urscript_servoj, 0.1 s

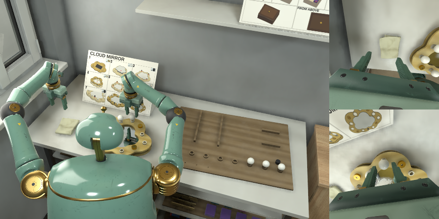R joints 121 17 -80 69 -135 132 31, 649 -101 92, 0 0 -100, -44 -90 0, 42. L joints 147 28 -125 61 -91 111 -39, 675 269 141, 0 -1 -100, -46 -89 0, 70. Torso joints 104. Base. Camera -585 -162 1163, 76 -7 -65, -7 -100 2
servoj([2.1040, 0.2993, -1.3946, 1.2075, -2.3582, 2.3023, 0.5409]) # right
rq_move(158) # right
servoj([2.5673, 0.4826, -2.1881, 1.0651, -1.5881, 1.9309, -0.6881]) # left
rq_move(93) # left
set_torso([0.104])
set_base([0.000, 0.000, 0.0000])

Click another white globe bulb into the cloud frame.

servoj([2.1401, 0.3506, -1.4006, 1.2576, -2.3390, 2.3346, 0.5266]) # right
servoj([2.5675, 0.4814, -2.1880, 1.0649, -1.5882, 1.9312, -0.6873]) # left
set_base([0.000, 0.000, 0.0001])
